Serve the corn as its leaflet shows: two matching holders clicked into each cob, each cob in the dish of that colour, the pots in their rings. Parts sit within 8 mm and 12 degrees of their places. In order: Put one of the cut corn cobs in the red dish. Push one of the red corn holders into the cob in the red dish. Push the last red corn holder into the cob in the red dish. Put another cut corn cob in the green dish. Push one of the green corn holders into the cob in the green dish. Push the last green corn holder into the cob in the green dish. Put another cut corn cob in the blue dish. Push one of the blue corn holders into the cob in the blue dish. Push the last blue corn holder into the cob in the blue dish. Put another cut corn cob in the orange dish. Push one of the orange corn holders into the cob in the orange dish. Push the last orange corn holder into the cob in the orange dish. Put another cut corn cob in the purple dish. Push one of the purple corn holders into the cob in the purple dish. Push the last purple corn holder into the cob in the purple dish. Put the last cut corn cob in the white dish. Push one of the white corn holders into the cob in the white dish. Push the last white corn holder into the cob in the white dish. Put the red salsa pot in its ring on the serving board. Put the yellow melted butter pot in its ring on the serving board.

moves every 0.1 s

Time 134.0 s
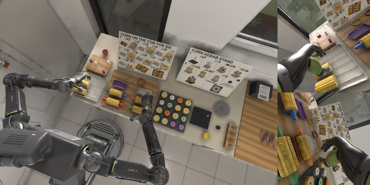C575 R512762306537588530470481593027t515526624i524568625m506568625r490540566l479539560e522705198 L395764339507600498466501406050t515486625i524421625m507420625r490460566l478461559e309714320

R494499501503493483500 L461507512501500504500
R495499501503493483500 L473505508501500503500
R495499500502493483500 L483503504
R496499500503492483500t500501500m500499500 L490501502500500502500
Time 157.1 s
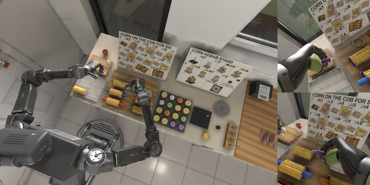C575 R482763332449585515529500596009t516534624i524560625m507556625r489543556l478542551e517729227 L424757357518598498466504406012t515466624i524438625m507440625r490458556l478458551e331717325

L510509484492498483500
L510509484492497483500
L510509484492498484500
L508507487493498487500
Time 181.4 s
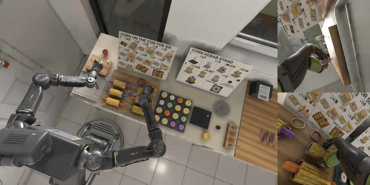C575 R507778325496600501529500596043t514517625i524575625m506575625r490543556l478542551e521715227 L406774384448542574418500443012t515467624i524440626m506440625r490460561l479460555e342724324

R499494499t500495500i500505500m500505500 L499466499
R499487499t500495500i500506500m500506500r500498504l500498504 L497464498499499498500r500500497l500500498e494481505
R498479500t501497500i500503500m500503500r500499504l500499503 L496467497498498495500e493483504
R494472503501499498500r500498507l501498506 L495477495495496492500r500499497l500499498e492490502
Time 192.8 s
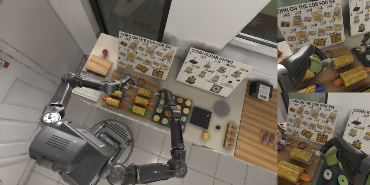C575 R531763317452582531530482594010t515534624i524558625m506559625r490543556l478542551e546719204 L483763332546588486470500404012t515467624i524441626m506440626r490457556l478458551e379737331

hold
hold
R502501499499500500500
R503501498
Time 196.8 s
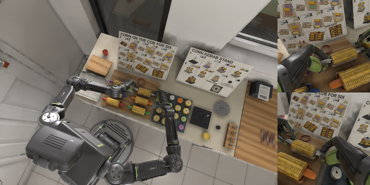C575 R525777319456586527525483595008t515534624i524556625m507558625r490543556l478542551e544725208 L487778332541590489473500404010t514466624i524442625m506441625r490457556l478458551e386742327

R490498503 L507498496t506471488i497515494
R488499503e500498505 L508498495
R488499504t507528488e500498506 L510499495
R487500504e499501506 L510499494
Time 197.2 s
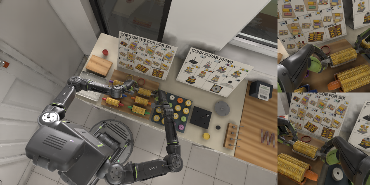C575 R524777320457586527525483595007t512534624i523555624m504558625r490543556l478542551e544724209 L489778332541591489474500404010t513467624i524442625m506441625r490457556l478458551e388742327

R487500503e499501505 L509499494
R487500503 L507498494t508471487
R487500503 L507498494
Rt506528488m502487494 Lt506472488m499513493
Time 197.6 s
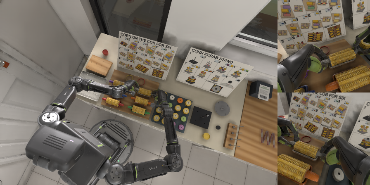C575 R523777320457586527526483595007t512534624i523554624m503558625r490543556l478542551e544724209 L490778332541591489474500403010t513467624i524442625m506441625r490457556l478458551e390742327

hold
hold
R492501502 L501499496
R497501500t505522492i498492497m500489495 L497499498t505478492i498511496m500510496
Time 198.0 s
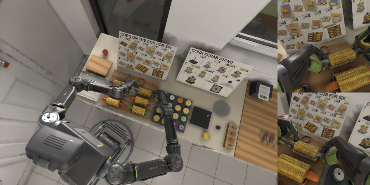C575 R523776320457586527526483595007t511534624i523554624m506558625r490543556l478542551e544724209 L490778332541591489474500403010t512467624i524443625m506441625r490457556l478458551e389742327

R498501499t502507498i499497499m500496499 L496499499t501492498i499504499m500503499
R499499499t499499500i500501500m500501500 L497497499t499501500i500499500m500499500
R499490499t499497500i500503500m499503500 L498488499t498503500i500497500m500497500
R499479498t499495500i500505500m499505500 L497478501t499500499i500500499m500500499
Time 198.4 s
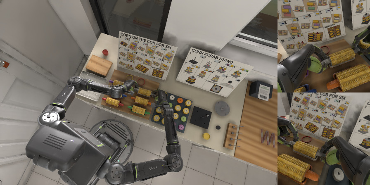C575 R523776320456586527525483595010t511532624i523555624m506560625r490543556l478542551e544724209 L489776331542590488473500404015t513470624i524441626m506439625r490457556l478458551e388742327

R502468493t501492500i500511501m500509500r500500503l500498504 L491470505502502501500t499501500i500499500m500498500e496482511
R507464485t503494500i500510501m501507500r500499503l500499503 L482468509503505504500t501505500i500493500m500494500r500502503l501502502
R513467474i500507501m501504500r500498507l501498506 L470474516506508507500t502508500i500489500m500490500r500503504l501502503
R518473464t502499500i500503500r500499503 L461483522508510509500t502504500i500493500m500494500r500502507l501502505
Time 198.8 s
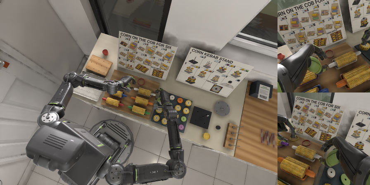C575 R527762313456586527525483595027t514525624i523566625m506568625r490541559l478540555e546718201 L482764335536593491466504406025t513474624i524435625m506434625r490459558l479460553e382734332

R520477458r500500502l500500503e501484462 L457490527509511510500t502506500i500493500m500494500l500501504
R522478456i500501500r500500502l500500502 L457492531509512511500t501505500i500494500m500494500r500500504
R522478457t501500500 L461495535509512511500l500500502
R521479458 L464498539509512511500t500505500i500495500m500495500r500500502e467481501
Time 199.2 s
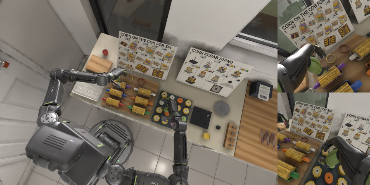C575 R537753295456586527525482595028t514525624i523568625m506568625r490541563l478539558e546712183 L463761348520598498449509414038t515480624i524427625m506426625r490460564l478461557e365726334

R517483466r500500502l501500501 L466500541509512511500r500500502l501500502e471481500
R512488476 L467501542510512511500t500504500i500496500m500497500
R506493486r500500502 L467501542510512511500
R503495493 L466501543509512510500t500504500i500497500m500497500l500500501
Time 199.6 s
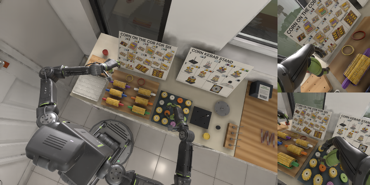C575 R544747284456586527525482595028t515525624i523568625m506568625r490541565l479539559e544709174 L448762366503599510433510426047t514484624i524422625m506422625r490460566l479461559e354719333

R501498497r500499501 L467501542509512510500
L468502543509512510500t501504500i500497500m500496500
R499499499 L473504544509511510500
L477507546509511510500t500503500i500497500m500497500
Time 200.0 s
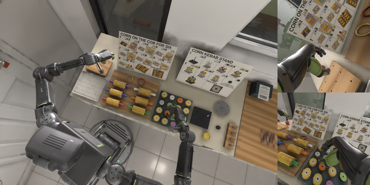C575 R544747284456586527525483595028t515525624i523568625m506568625r490540566l479539559e544709173 L435763383493598520422507438053t515487624i524420625m506419625r490460566l479461560e349716332

L480509548509511510500e507496503
L482509547508510509500t500502500i500497500m500498500
L486507539507508507500
L489505528505506505500
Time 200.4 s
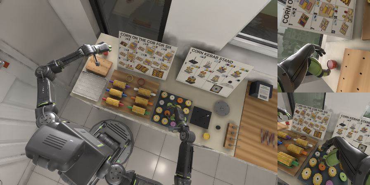C575 R544747284456586527525483595028t515525624i523568625m506568625r490540566l479539559e544708173 L425767405483592534412501453059t515490624i524416625m506416625r490460566l479461560e353715334

L493502516504504503500
L496500509
L498500503
hold
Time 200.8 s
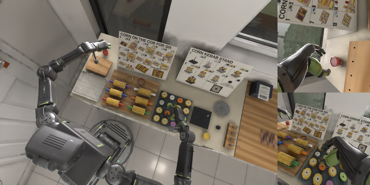C575 R544747283456586527525483595028t515525624i523568625m506568625r490540566l479539559e544708173 L423768411482591538410500456059t515490624i524416625m506416625r490460566l479461560e354715334

hold
hold
hold
L498509500500501501500
L497519500
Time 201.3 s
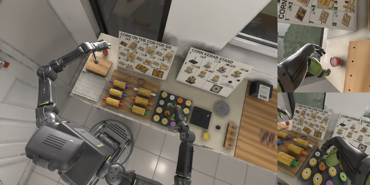C575 R544747283456586527525483595028t515525624i523568625m506568625r490540566l479539559e544708173 L423769411481591538410500456059t515490624i524416625m506416625r490460566l479461560e354716334

L498524499
L499523499
L499519499
L499514499
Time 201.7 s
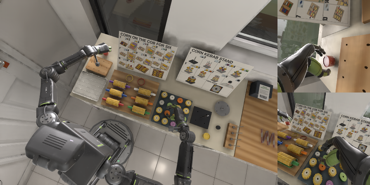C575 R544747284456586527525483595028t515525624i523568625m506568625r490540566l479539559e544708173 L422779411481591538410499457059t515490624i524416625m506416625r490460566l479461560e356720334

L500510499
L500506500t500494500i500505500m500505500
L499503500
Li500505500
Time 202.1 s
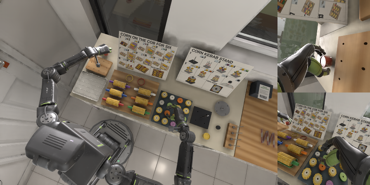C575 R544747283456586527525483595028t515525624i523568625m506568625r490540566l479539559e544708173 L422783411481591538410499457052t515486624i524419625m506420625r490460566l479461560e357722333

L499499499t500496500i500505500m500504500
Lt500496500i500505500m500500501
Li500505500
Lt500497500i500505500m500498500
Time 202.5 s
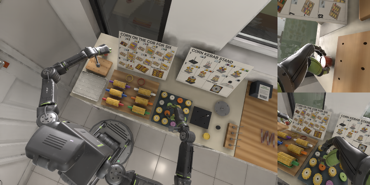C575 R544747283456586527525483595028t515525624i523568625m506568625r490540566l479539559e544708173 L422783411481591538410499457045t515483624i524424625m506421626r490460566l479461560e356722333

Li499502500m500503499
Lt501490498i499505499m500507498r500500498l500499498
L499498499t501482497i499508498m500510498r500500497l501500497
L499491499t501481496i499509498l501500497
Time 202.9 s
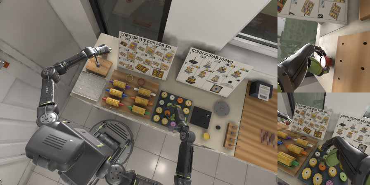C575 R544747283456586527525483595028t515525624i523568625m506568625r490540566l479539559e544708173 L422783411481591538410499457042t515481624i524426625m506423625r490460564l479461558e356722333

L500481499t501480496i499510498m500510498r500500497l501499497
L501470497r500500497l501500498
L503465493i499510498l500500498e494484502
L508467483r500500497l500500498
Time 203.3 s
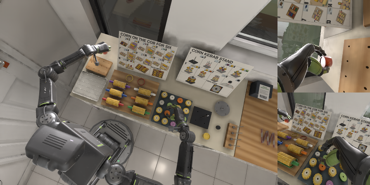C575 R544747284456586527525483595028t515525624i523568625m506568625r490540566l479539559e544708173 L423772409481591538410500457041t515481624i524426625m506423625r490460561l479461555e354717334

L514474471
L519481462r500499497l500499498
L522486458
L526489457
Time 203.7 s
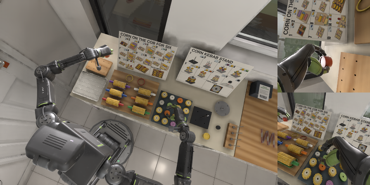C575 R544747283456586527525483595028t515525624i523568625m506568625r490540566l479539559e544709173 L431764395481591538410499457041t515481624i524426625m506424625r490459558l479460553e352714333

L529491459500500499500r500499498l500499498
L533493461
L535496463e525501506
L537496464r499498499
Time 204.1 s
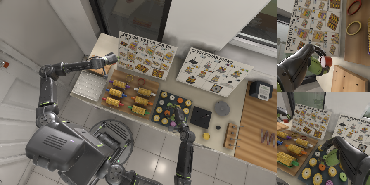C575 R544747283456586527525483595028t515525624i523568625m506568625r490540566l479539559e544708173 L446762378482591538410500457041t515481624i524426625m506424625r490458556l478459551e359716335

L538496465
L538497465
L538496465
L538497466
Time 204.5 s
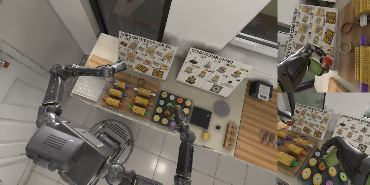C575 R544747283456586527525483595028t515525624i523568625m506568625r490540566l479539559e544708173 L463761364481591538410500457041t515481624i524426625m506424625r489457556l478459551e375718337

L539498468e542500498
L541500472
L543502476
L543505479
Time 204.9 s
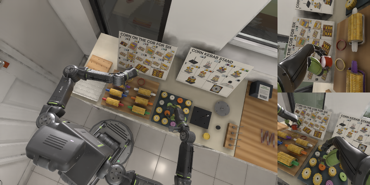C575 R544747283456586527525483595028t515525624i523568625m506568625r490540566l479539559e544708173 L482761352481591538410499457041t515481624i524426625m506424625r489457556l478459551e394719335

L543506482
L535505486
L523502491
L513500495
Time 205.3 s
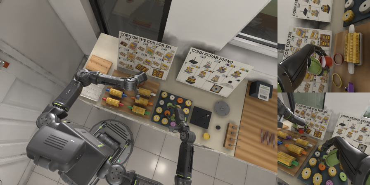C575 R544747283456585527525483595028t515525624i523568625m506568625r490540566l479539559e544708173 L497764347481591538410499457041t515481624i524426625m506424625r489457556l478459551e410720330

L506500497
hold
hold
hold
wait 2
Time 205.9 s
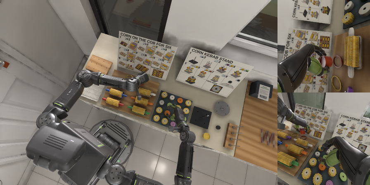C575 R544747283456586527525483595028t515525624i523568625m506568625r490540566l479539559e544708173 L500764346481591538410500457041t515481624i524426625m506424625r489457556l478459551e412720329

L498509501501500499500
L498519501e498506499
L498523501e499508498
L499520501
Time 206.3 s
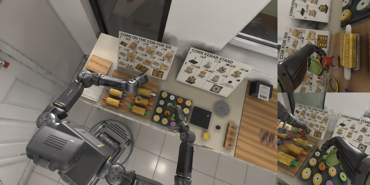C575 R544747283456586527525483595028t515525624i523568625m506568625r490540566l479539559e544708173 L500771347482590539410501457041t515481624i524426625m506424625r489457556l478459551e411723329

L499517500
L499512499
L499509499500500499500
L499507500t503480496
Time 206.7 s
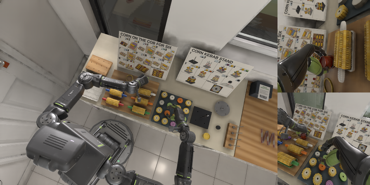C575 R544747283456585527525483595028t515525624i523568625m506568625r490540566l479539559e544708173 L500778347482590539410501457041t515481624i524426625m506424625r489457556l478459551e411726327

L499504500
L499502499
hold
hold
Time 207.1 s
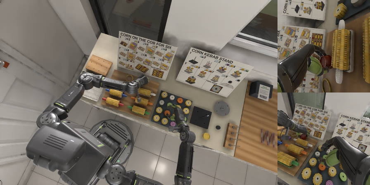C575 R544747283456586527525483595028t515525624i523568625m506568625r490540566l479539559e544708173 L500779347482590539410501457041t516480624i524426625m506424625r489457556l478459551e411727327

hold
Lt500490498i499505499m500505499
Lt499500500i500501500m500501500
Lt500502500i500498500m500498500
Lt500504500i500496500m500496500
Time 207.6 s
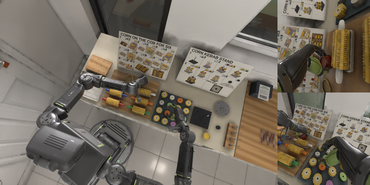C575 R544747283456586527525483595028t515525624i523568625m506568625r490540566l479539559e544708173 L500779347482590539410501457043t516482624i524426625m506423625r489457556l478459551e411727327

Lt500509500i500490500m500491500r500501502l500501501
Lm500492500r501504504l501502505
Lt499505500m500497500r500501505l500501504
Lr500501503l501502504
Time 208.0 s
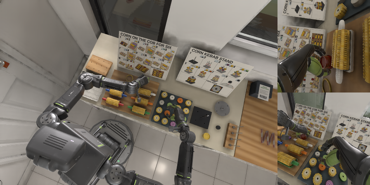C575 R544747283456586527525483595028t515525624i523568625m506568625r490540566l479539559e544708173 L500779347482590539410501457061t516491624i524416625m506414625r490460559l478460554e411727327

Lr500499504l501501504
L498498500l501501504
L498493500r500499503l500499503
L499486500r500500502l500500501
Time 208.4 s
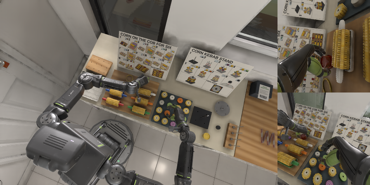C575 R544747283456586527525483595028t515525624i523568625m506568625r490540566l479539559e544708173 L499778347483590539410501457060t515491624i524416625m506416625r490459564l479461559e411727327

L501479499499500500500l500500501
L503473496498500500500r500501501
L509473489496500498500r500501501
L516479482493500497500
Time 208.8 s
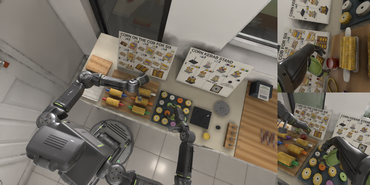C575 R544747283456586527525483595028t515525624i523568625m506568625r490540566l479539559e544708173 L502768345484592536410501457060t515491624i524416625m506416625r490459565l478461560e413723328

L522486476490500496500e519493491
L526491473488500495500
L524494474489500495500
L519496479491500496500
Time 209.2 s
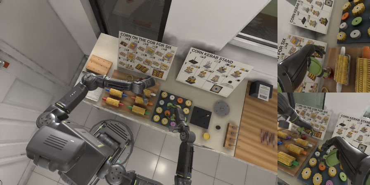C575 R544747283456586527525483595028t515525624i523568625m506568625r490540566l479539559e544708173 L513765333490597521410500457060t515491624i524416625m506416625r490460566l478461560e421721323

L512497487494500497500
L504498494
hold
hold
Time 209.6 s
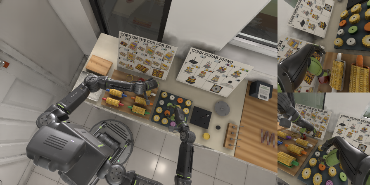C575 R544747283456586527525483595028t515525624i523568625m506568625r490540566l479539559e544708173 L517764330493598516410500457060t515491624i524416625m506416625r490460566l478461560e423722322

hold
hold
hold
B500496498
L499499500 B500489496
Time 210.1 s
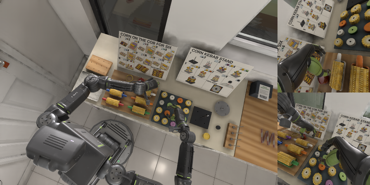C575 R544747283456586527525483595028t515525624i523568625m506568625r490540566l479539559e544708173 L517764330493598516410500457060t515491624i524416625m506416625r490460566l478461560e424722321

B500481493
B499473490
B499466487
B499460484
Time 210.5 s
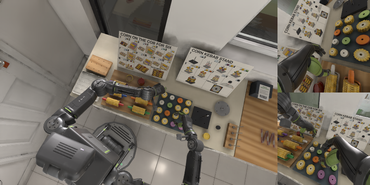C575 R557747271457586528528483594028t515525624i523568625m506568625r490540566l479539559e552708163 L532764318493598516408500460060t515491624i524416625m506416625r490460566l478461560e436722315

B498454482
B498450481
B498447479
B498444478
